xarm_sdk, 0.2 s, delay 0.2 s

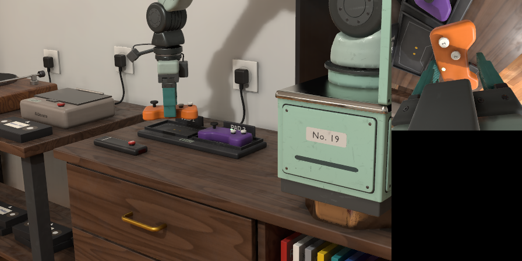R 549 -70 104, 0 0 -100, -66 75 0, 70. Camera -545 1039 487, 65 -71 -27, -74 -67 -4
arm.set_servo_cartesian([549.0, -69.8, 103.6, 179.9, 0.1, -138.5])
arm.set_gripper_position(636)

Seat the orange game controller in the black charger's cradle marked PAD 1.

arm.set_servo_cartesian([602.6, -109.8, 102.2, 179.8, -0.1, -167.0])
arm.set_gripper_position(546)
